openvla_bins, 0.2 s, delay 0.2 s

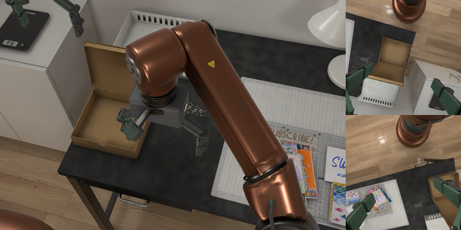R -16 60 826, 5 55 83, -96 -21 19, 138. L -300 -215 978, 5 55 83, -96 -21 19, 138. Camera 1926, -5 -55 -83

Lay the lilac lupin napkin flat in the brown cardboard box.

137 129 135 128 133 135 242 117 133 128 128 128 128 255
